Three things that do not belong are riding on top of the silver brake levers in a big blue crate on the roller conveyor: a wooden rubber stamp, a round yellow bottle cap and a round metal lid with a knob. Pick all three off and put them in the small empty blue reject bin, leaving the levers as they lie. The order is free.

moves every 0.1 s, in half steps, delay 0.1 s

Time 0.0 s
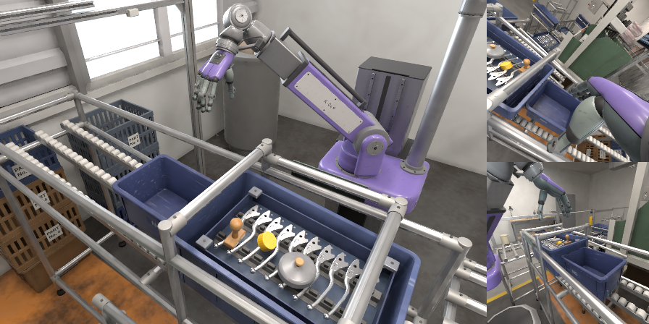C535 R485596464500600500442500418093t515490622i521603619m504605623r487605619l472601598e517562489

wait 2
Ri501500500r500493502l500498501
Ri502500500m501500500r500464501l501481507
Rm502500500r501442485l504457503
Ri502500500m502500500r503438464l509439482
Rr504460461l509450468
Rr503482471l507473470
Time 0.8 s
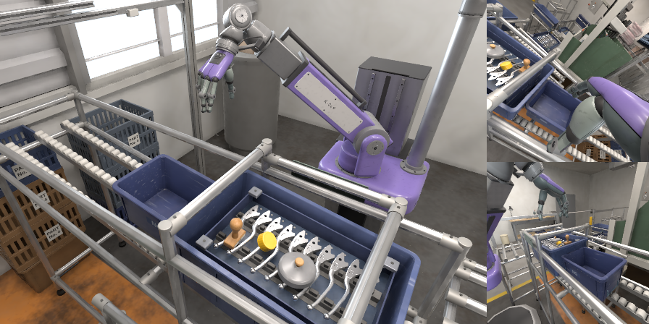C535 R485596464500600500442500418093t515490622i523603619m506605623r488549608l475560603e517562489

Rr501495487l503492483
Rr500498494
R503502490t500504501i500499501m500498501l501499497
R504504473503500500500t500509502i500497501m500496501r500499496l502499496
R510510446504500501500t500503500m500497500r500500499l501500499
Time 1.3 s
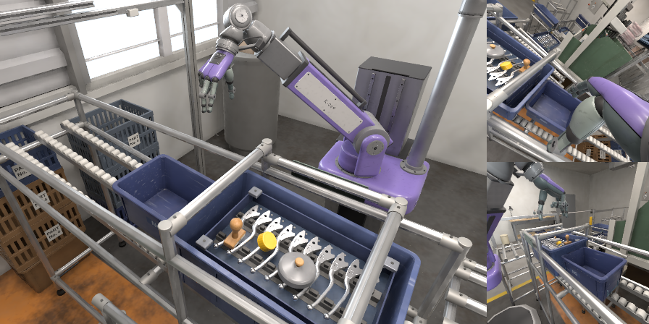C535 R485596464500600500442500418093t515491622i524603619m506605623r491531579l481532572e517562489

R516518420507500501500t500506501m500497500r500500499l501500499
R519522400509500502500t500516501i499493502m500492501r500499497l501500498
R519522390509500502500t500499499i499500500m500500499r500501500l501500501
R519520387509500502500t500498498i500498500m500498499r500500501
R519520387509500502500t500496498i500497501m500499499
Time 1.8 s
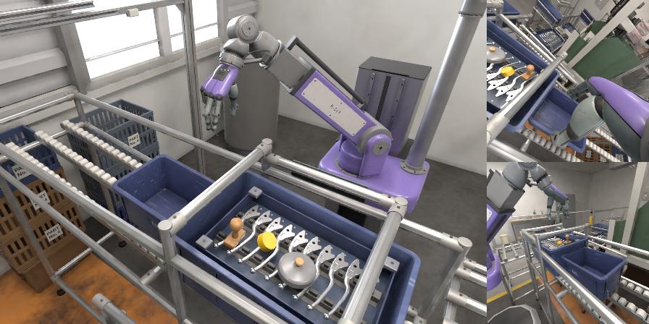C535 R488601444499600507442505419077t515505624i523597621m506597624r491531576l482532569e520565470

R518520386509500502500t500501499i500497501m500496500
R514522388509500502500t500504500i500496501m500495500
R511526388506500502500t500504500m500495500r500500499
R512530386506500502500t500504500i500496501m500495500
R517536390506500502500t500504500i500494501m500495500
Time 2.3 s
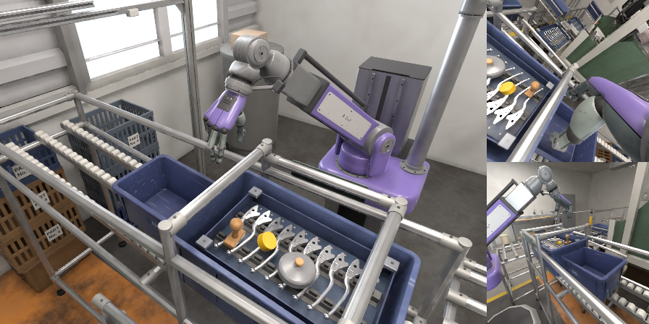C535 R492606415498599515442511420077t515502622i523594622m506594623r491531579l482532571e524568442

R521540394507500501500t500504500i500493501m500495500
R522554402507500501500i500492501m500495500
R521568417509500502500t500503500m500495500
R515574443t500503500m500495500
R507566472
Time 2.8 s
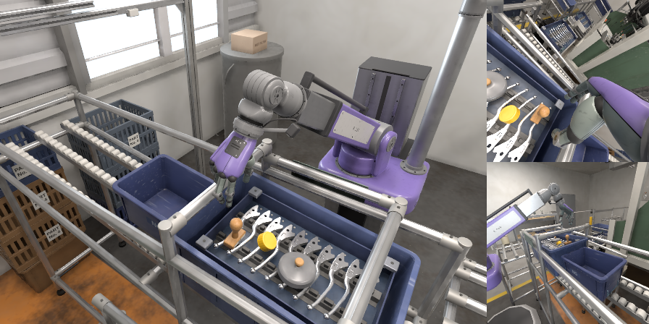C535 R497619390497597523441517421063t515507622i523584623m506586623r491531578l482532571e527577417

R499550494t500503500
R496530505t500503500i500502500m500498500
R498514506500500500500t500512499i500497500m500493499r500499497l501500498
Rt499500500i500502500m501500500r500500499l500501500
R499500502t500499500i500500499
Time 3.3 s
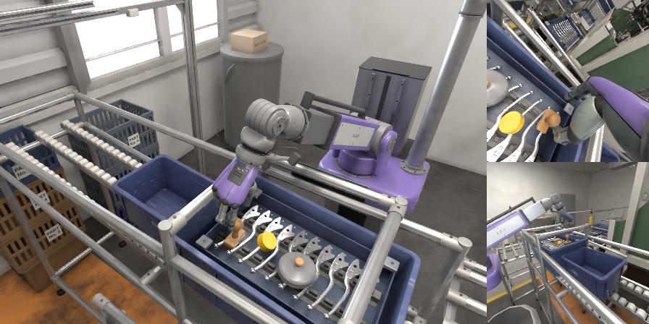C535 R497630386497597524441518421054t515513622i523584623m506581623r491531578l482532570e528587414

Ri500501499m500504500
Rt500498500
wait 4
R500498503
hold
hold
R500500503i500499500
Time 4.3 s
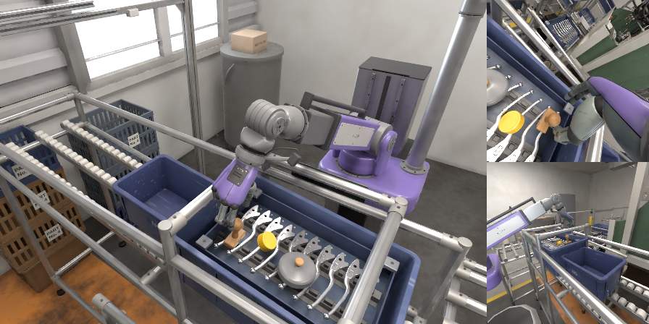C535 R497630387497597524441518421056t515512622i523583623m506583623r491531578l481532570e528587414

R499510504
R498522509t500501500i500498500m500499500
R496536515502498501500
R495542519i500498500
R496538517502500501500t500502500i500497500
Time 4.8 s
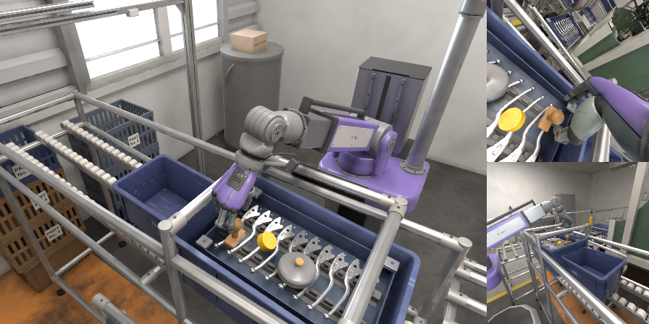C535 R496636388496597525442518421054t515513622i523582623m506582623r491531578l481532570e528590416

R497530513t500507499i500495500m500497499r500499497l501499498
R500524510t500502500i500497500m500497500r500500501l501500501
R501520508m500500501r500500501
R501512506t500503500i500497500m500498500r500500499l501500500
Rt500500501i501500500m500498500r500500499l500500501
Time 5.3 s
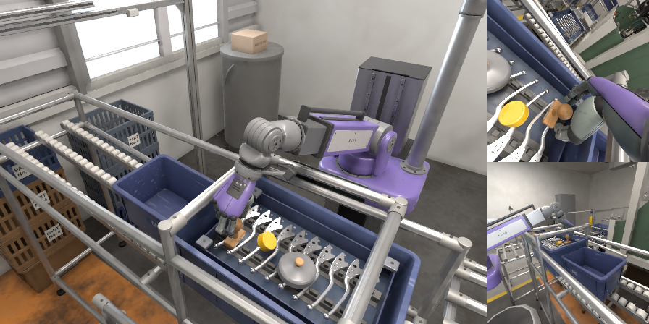C535 R496643391496597525442518421048t515516622i523578623m506581623r491531578l482532570e529597418

Rt500501500i500499501m500498500r500500499
Rt500505499i500497500m500496500r500499497l501500498
Rt500501500i500497500m500498500r500500501l501501501
Rt500504500i500494500m500495500
Rt500505500i500493500m500493500r500501501
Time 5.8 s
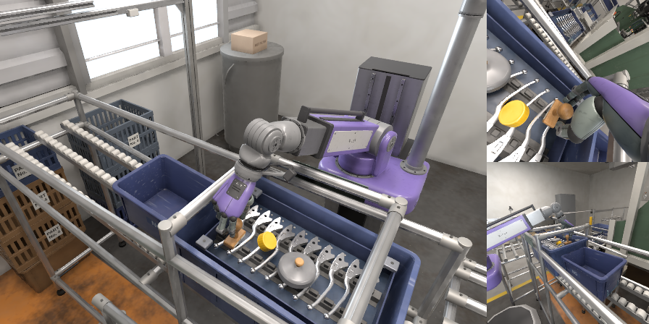C535 R496643391496597525442518421040t515520622i524574623m506576623r492531577l482532569e529598419

Rt500509500i500490500m500490500l500500501
Rt500511500i500494500m500489500r500500499
Rt500510500i500494500m500495500
Rt500498500i500499500m500495500
Rt500503498i499495499m500499499
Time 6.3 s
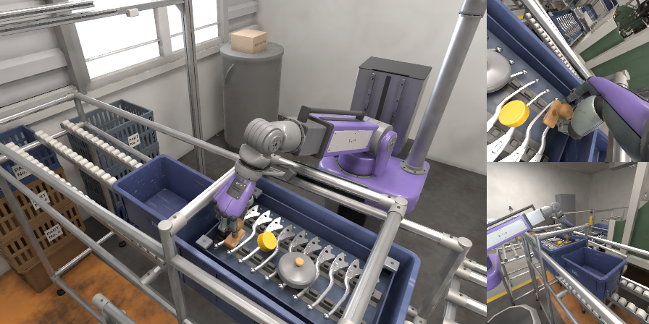C535 R496643391496597525442518421024t515527623i524567623m506566623r492532578l482532571e529598419

Rt501509497i499493499m500496499r500499496l501500497
Rt501513496l502499496
Ri499494499m500497499r500499496
Ri499493498m500496498r500499496l502500496
Rt502511497r500499496l502499496
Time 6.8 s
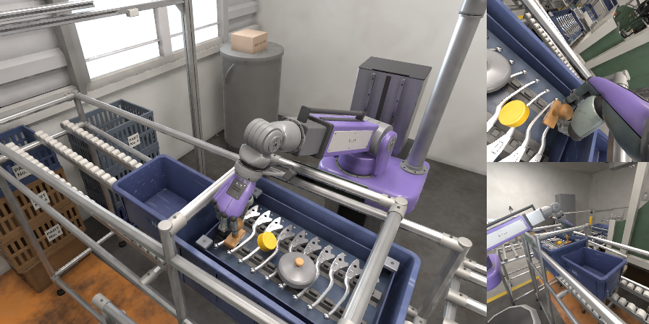C535 R496643391496597525442518421023t514526622i524565623m506565623r492531575l483531567e529598419

Rr500499496
Ri499493499r500499496l501499496
R502496501
R502486501r500499496l500500497e500488500
R499472502r500499496l500500498e501474498
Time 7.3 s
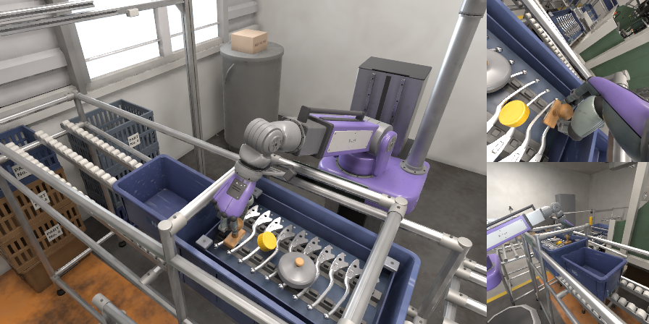C535 R496643391496597525442518421023t515526622i524566623m506564622r492529570l484530561e529598419

R499460502e500462497
R500454503r500500496l500501498e501456498
R502448501e501448498
R500450500e501450498
R499452502r500500497e501454498
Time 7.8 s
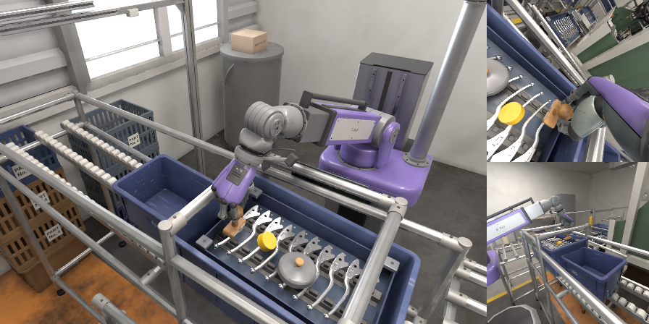C535 R496632391496597525442518421023t515526622i524565623m506564622r492529566l483531557e529588418

R500470503e502470501
R500472503e503472500
R502466501e501466498
R499458502e501458498
R499456502e501456498
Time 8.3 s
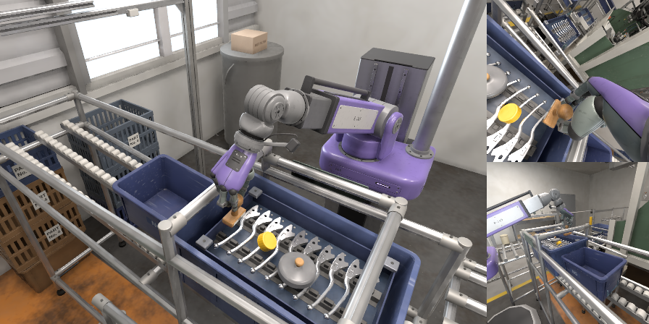C535 R496623391496597525442518421023t515526622i524565623m506564622r492528564l483531557e529579418

R499458502e501458498
R502456501e502456501
R502454501e502454501
R500450503e501452498
R500452503e502452501
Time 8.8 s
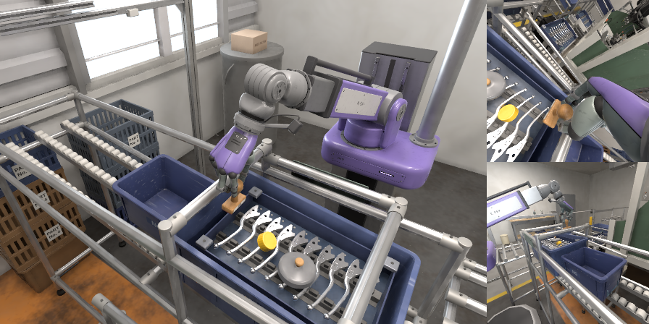C535 R496612391496597525442518421023t515526622i524565623m506564622r492528564l483531557e529568418

R500454503e500456500
R500464500e501462498
R499474502
Re501488498
R500496503
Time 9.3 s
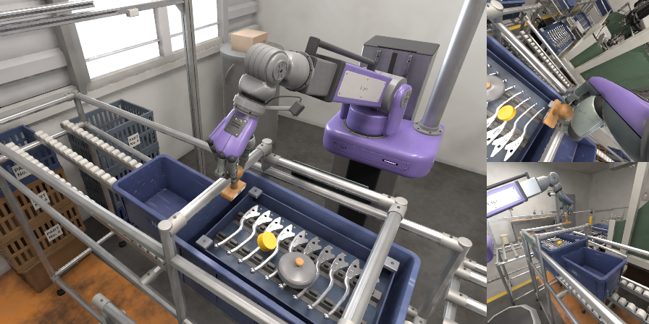C535 R496603391496597525442518421023t515526622i524565623m506564622r492528564l483531557e529558418

hold
hold
R499494504
R490486512
R476480527
R454484550
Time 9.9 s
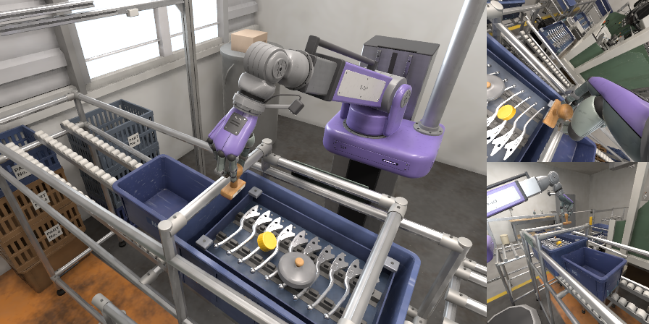C535 R495602392496597525442518421023t515526622i524565623m506564622r492528564l483531557e528557419

R435492571
R424504582
R421510585499502502500
R424516588
R427516588
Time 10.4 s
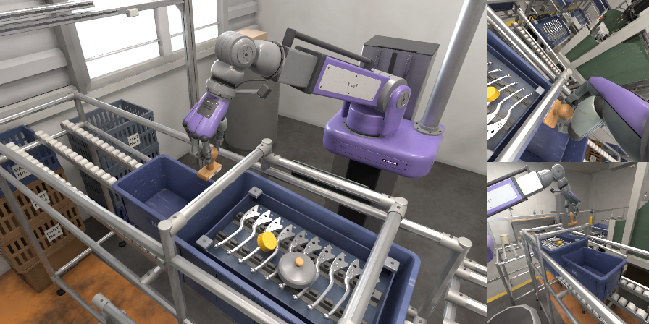C535 R480602408496597525441518421023t515526622i524565623m506564622r492528564l483531557e515556433

R425518586
R424518585
R427522585
R430526587500502500500
R433536583
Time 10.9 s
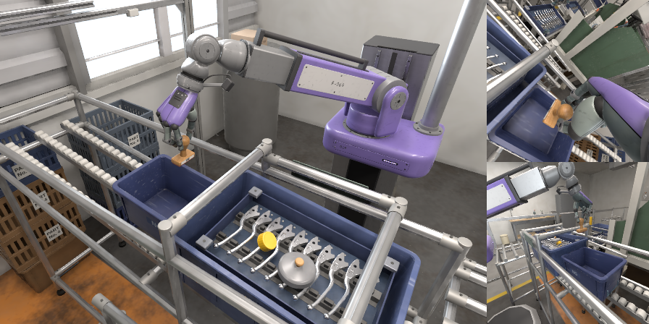C535 R461607430496597524441517421023t515526622i524565623m506564622r492528564l483531557e498560450

R437546578
R442562569
R448576558
R455590543
R464596532
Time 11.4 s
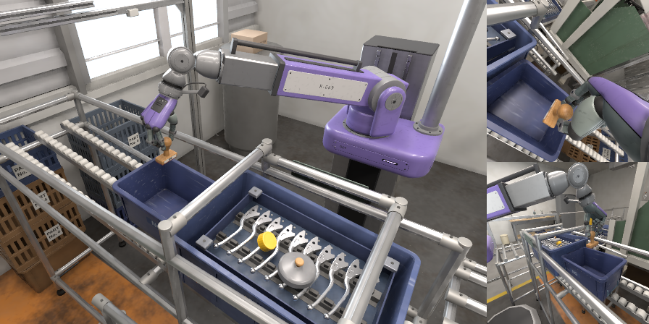C535 R445621449497597524441517421023t515526622i524565623m506564622r492528564l483531557e484572466

R475604521
R485610516
R492612509
R495610503
R496602502
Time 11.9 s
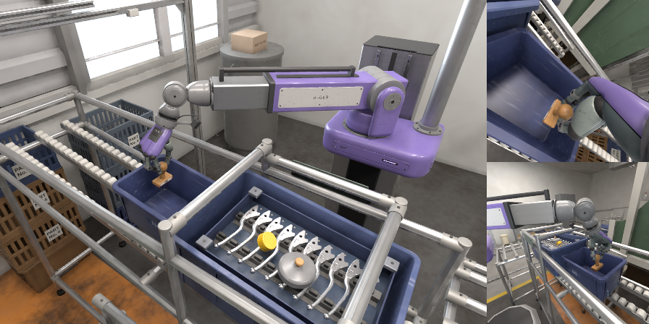C535 R438648454497597524441518421023t515526622i524565623m506564622r492528564l483531557e478594470

R495590503
R496574505
R498558506
R499538504
R499524504t501508498i499494499m500498500
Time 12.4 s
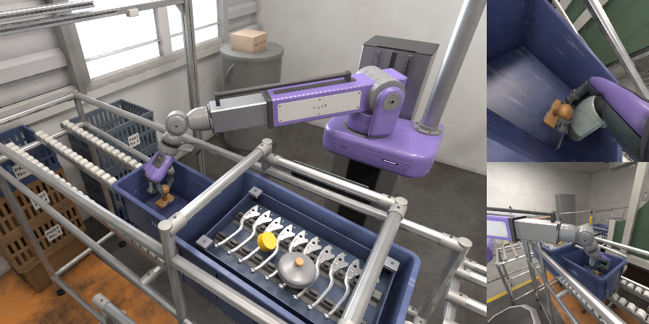C535 R437670455497597524440517422023t515526622i524565623m506564622r492528564l483531557e477613471

Rt500503500i500498500m500499500r500500499
R500502500t500499500i500501500m500501500r500500501
Rr499500500
Rt500499500i500501500m500501500r500500499
Ri500501500m500501500r500500499
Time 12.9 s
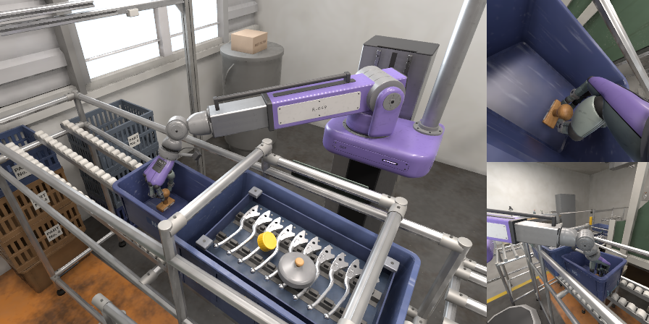C535 R436673456496597524440517422026t515524622i524566623m506565623r492528565l483531557e476616471

Rt500497500i500503500m500503500
Rt500494500i499508500m500507500r500500503l500500503
Rt500491500i499512500m500511500r499501506l500500505
Rt500494500i500510499l499501510
Rt500498500m500506500r499502509l500500506
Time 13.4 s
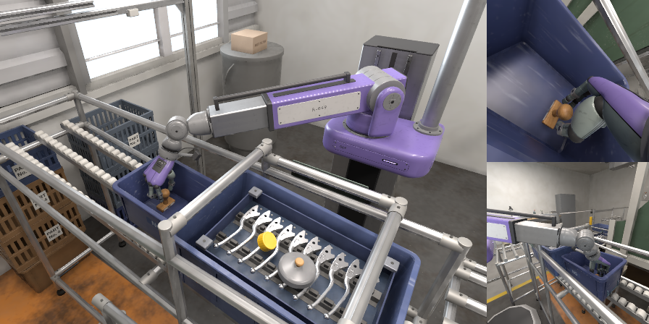C535 R436673456496597524440517422039t515519622i524574624m506572623r492529568l483531559e476616471

Ri500501499
Rr500501503l500501502
Rr500501503l500501505
Ri500499500l500501505
hold
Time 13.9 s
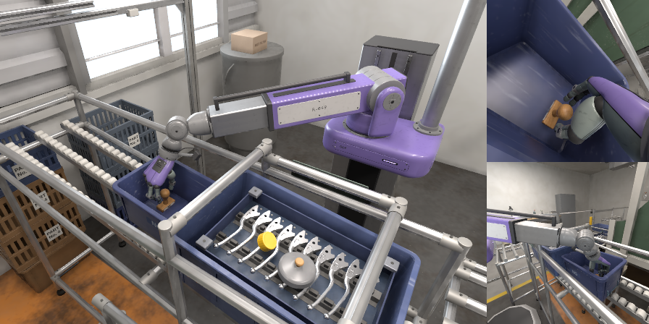C535 R436673456496597524440517422046t515517622i524579623m506578623r491531576l482532567e476616471

hold
hold
hold
R503498500
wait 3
R501480498
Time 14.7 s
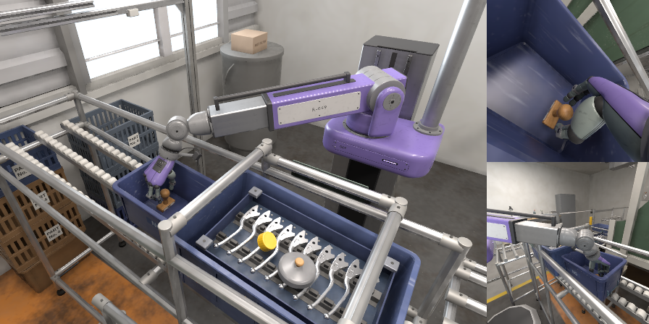C535 R437673456496597524440517422046t515517622i524578623m506578623r491531579l482532570e477616471

R500458497
R501432496498496499500
R505414497498494499500
R508398496498492499500
R511388496497490497500
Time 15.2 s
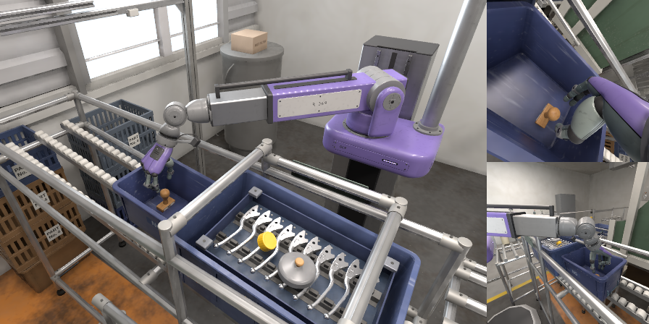C535 R437659455496597523443517420046t515517622i524578623m506578623r491531579l482532570e477606471

R512382494498488496500
R516378493498488496500
R524380483498486496500
R533390475497486497500
R543398460498486496500
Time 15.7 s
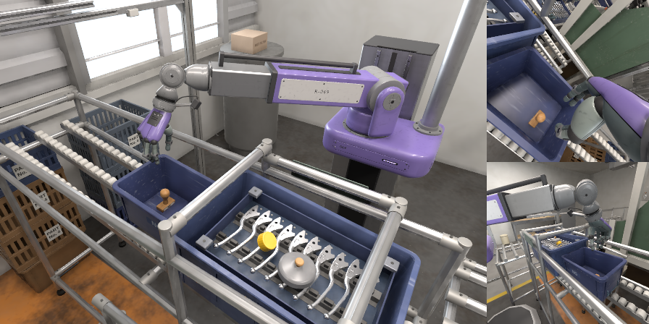C535 R441629452496598521452517414046t515517622i524578623m506578623r491531579l482532570e478581471

R554406446497486495500
R567424433497484495500
R576446428498484496500
R586470423498486496500
R591486419495486496500
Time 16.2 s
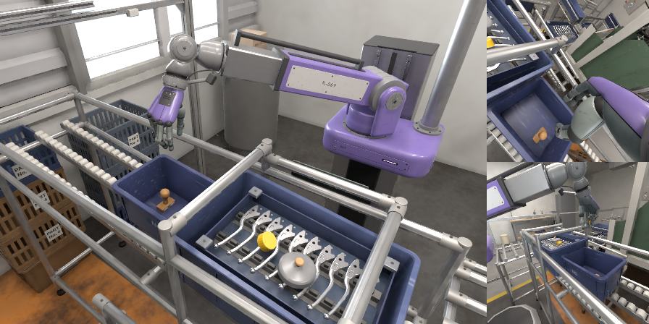C535 R456610437496598519464516408046t515517622i524578623m506578623r491531579l482532570e487564462

R592498418495488496500
R591502416498488496500
R591502416498488496500
R592502418497488495500
R594502419495488496500
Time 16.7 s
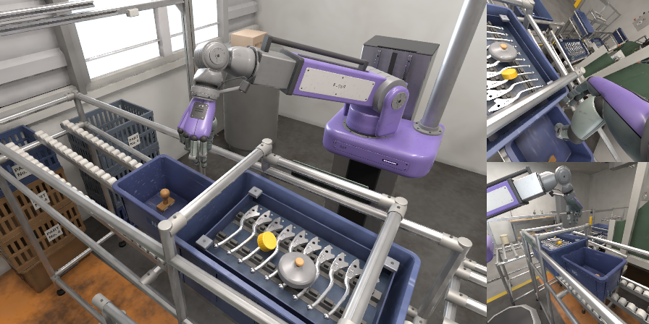C535 R479610416496599517474515405046t515517622i524578623m506578623r491531579l482532570e505563446

R595502417497488497500
R592504420497488497500
R591506422497488495500
R593504423497488495500
R594502422497490497500
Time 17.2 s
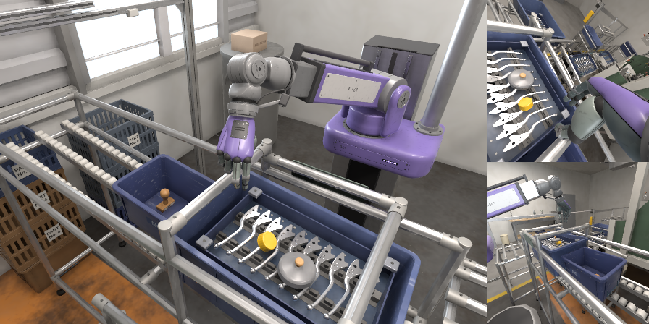C535 R503611395497599515485514402046t515517622i524578623m506578623r491531579l482532570e522565432

R594506422497488497500
R590516423495488496500
R583534426497486495500
R575552429497486495500
R559576442
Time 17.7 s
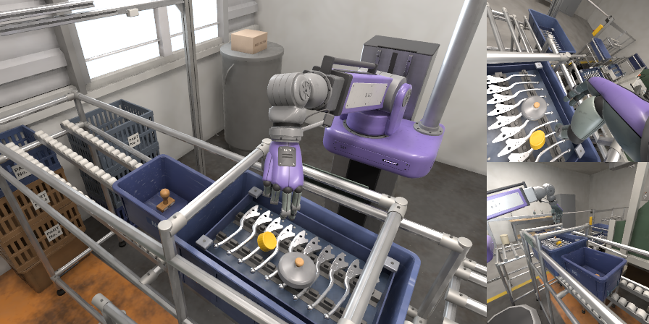C535 R525616376498599513496513401046t515517622i524578623m506578623r491531579l482532570e539568417

R547592458497496497500
R528590481
R513574497
R502550504
R498528506
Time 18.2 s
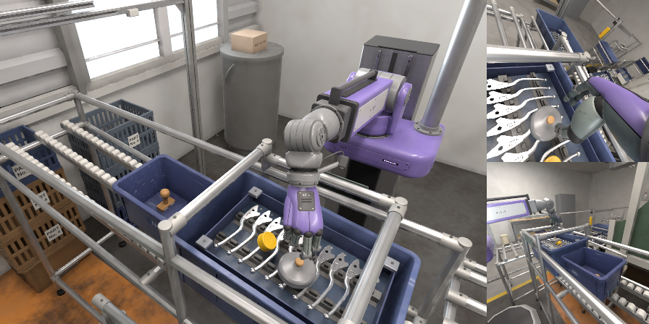C535 R534636369499599512499512401046t515517622i524578623m506578623r491531579l482532570e546585410

R498510506
R499504504
hold
hold
R499498502
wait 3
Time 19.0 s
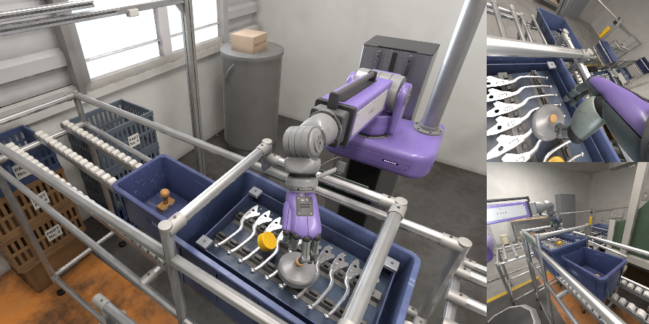C535 R533639369499599511499511401046t515517622i524578623m506578623r491531579l482532570e546588411

hold
R497498503
hold
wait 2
R499512504
R498528506t500501500i500499500m500499500
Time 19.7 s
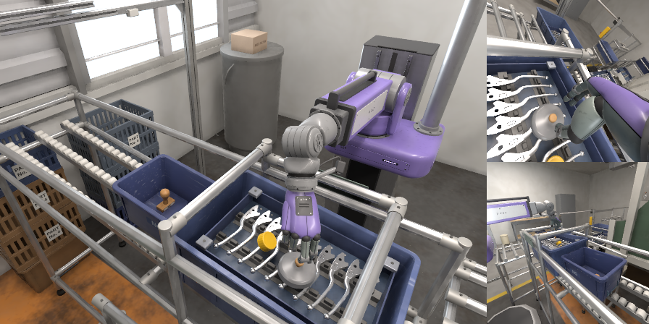C535 R533639369499599511499511401046t515517622i524578623m506578623r491531579l482532570e545588411

R497544507t501504499i500498500m500498500r500500499
R494548508t500501500i500499500m500499500
R497544507t500501500i500499500
R498534506t500505499i500497500m500497500r500499498l500500499
R499524507t500502500r500500499l500501501
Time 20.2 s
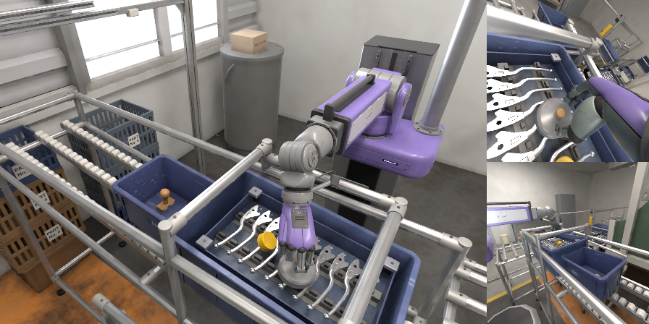C535 R532650371499599512499512401043t515519622i524577623m506577623r491531578l482532570e545596412

R499516507t500502500i500499500m500499500
R501508506t501506499i500497499m500497499r500500498l501500500
R500502503t500499500i499500500m501500500r499500500l500500501
Rt500504500i500498500m500497500r500500499l500499500
Rt500499501i500501501m500500501r500500501l500500502
Rt500503500i500497500m500497500
